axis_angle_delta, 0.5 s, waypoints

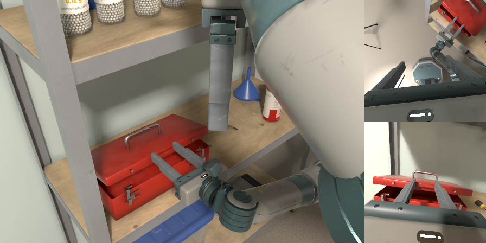R 724 -302 757, 70 -71 -3, -71 -70 0, 60. L 600 -52 1091, 0 0 -100, 0 -100 0, 128. Camera 608 364 1336, 9 -81 -58, -100 -10 -1

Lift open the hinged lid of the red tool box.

right position: 3.1 -3.2 7.2; rotation: 0.68 0.73 0.06 1.9; gripper: 5.6
left position: 0.0 0.0 0.0
